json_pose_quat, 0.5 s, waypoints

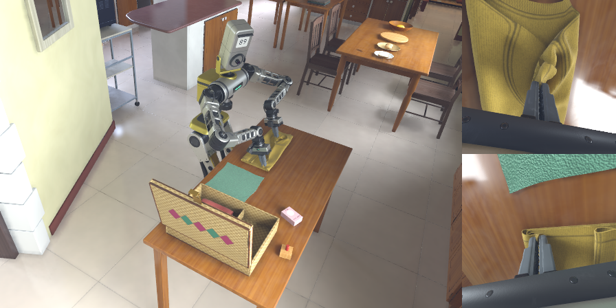R 404 -162 32, 37 0 -93, -93 0 -37, 4. L 351 137 45, 37 0 -93, 91 -18 37, 3. Base. Camera 934 -1698 1287, -35 72 -60, 87 49 8
{"right": {"position": [0.404, -0.162, 0.032], "rotation": [0.136, -0.695, 0.693, -0.133], "gripper": 0.004}, "left": {"position": [0.351, 0.137, 0.045], "rotation": [0.124, 0.753, 0.629, 0.145], "gripper": 0.003}, "base": [0.000, 0.000, 0.000]}

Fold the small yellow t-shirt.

{"right": {"position": [0.396, -0.162, 0.037], "rotation": [0.136, -0.695, 0.693, -0.134], "gripper": 0.034}, "left": {"position": [0.343, 0.137, 0.049], "rotation": [0.123, 0.752, 0.631, 0.146], "gripper": 0.034}}
